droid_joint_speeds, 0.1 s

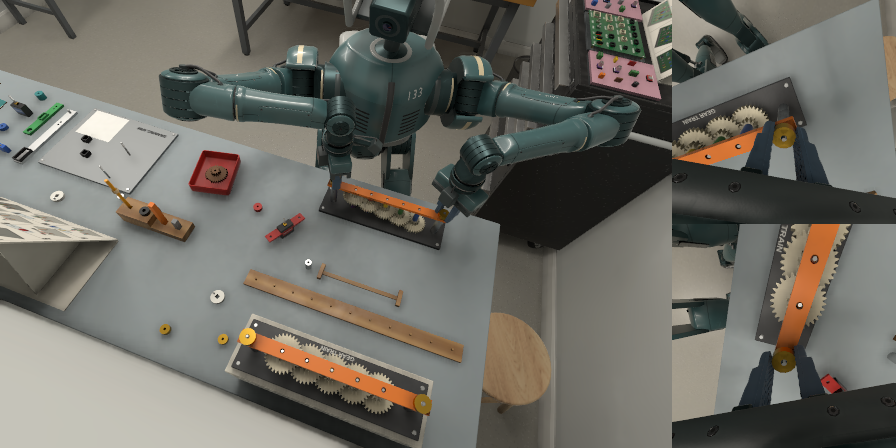R joints 121 41 -97 136 -63 83 -9, 267 -119 102, 0 0 -100, 98 19 0, 25. L joints 119 45 -102 122 -68 87 22, 355 152 104, 0 0 -100, 79 61 0, 23. Torso joints 256. Base. Camera 795 -144 785, -50 4 -86, -2 100 5

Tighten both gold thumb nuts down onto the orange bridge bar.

[0.26, -0.03, -0.25, 0.01, 0.09, -0.18, 2.12, 1.00, -0.18, 0.02, 0.22, 0.01, -0.07, 0.12, -2.14, 1.00, -0.001, 0.000, 0.000, 0.00]
